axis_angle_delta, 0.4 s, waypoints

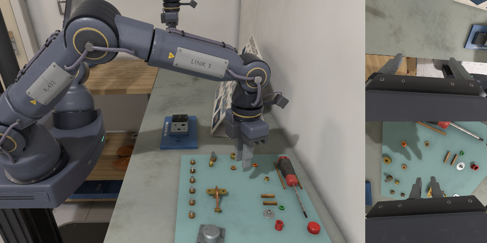R 618 -203 941, 0 0 -100, 39 -92 0, 21. L 424 415 1102, 0 0 -100, 0 -100 0, 110. Base. Camera 498 -761 1350, -4 88 -47, 100 2 -4

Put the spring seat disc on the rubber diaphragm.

right position: 4.2 -8.7 -1.5; rotation: -0.02 0.03 -1.00 6.9
left position: 0.0 0.0 0.0
base: 0.0 0.0 0.0
